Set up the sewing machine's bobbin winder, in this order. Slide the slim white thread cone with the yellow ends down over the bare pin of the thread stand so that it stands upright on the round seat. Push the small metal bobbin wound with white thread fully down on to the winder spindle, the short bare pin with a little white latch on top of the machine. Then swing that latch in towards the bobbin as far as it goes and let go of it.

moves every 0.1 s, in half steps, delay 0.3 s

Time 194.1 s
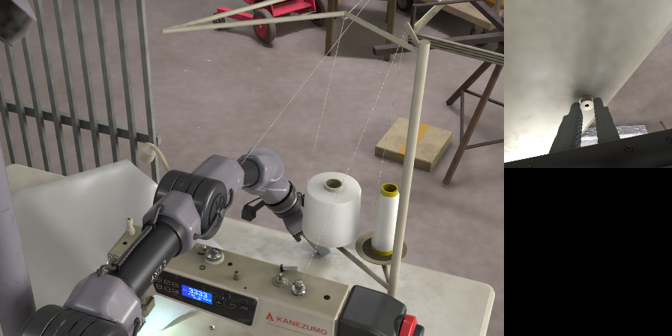C535 R540791587552585512477500597018e477702511

R461444472497528505500
R461452465498532507500
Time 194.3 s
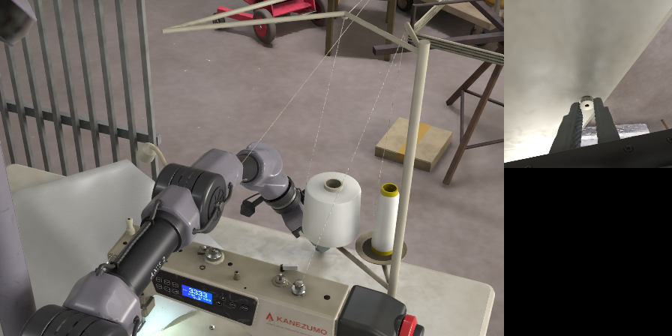C535 R539788586552585512479499598018e477699511

R462460461498534507500
R467464460497532505500
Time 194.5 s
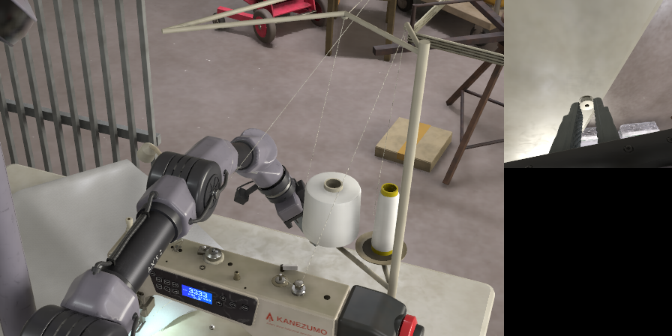C535 R535781585551586507488499599018e475693512

R476470465498528504500
R484478474498522504500
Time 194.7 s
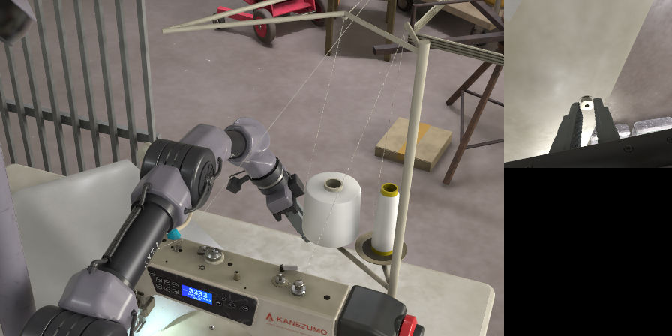C535 R531776581549587501499499600018e473687512

R491488486498512501500
hold
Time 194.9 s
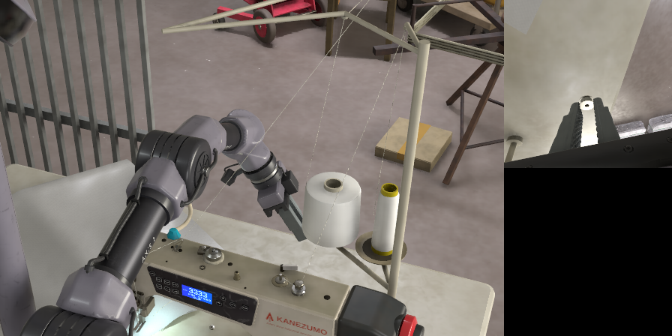C535 R528772577548588496511499599018e471682511

hold
hold
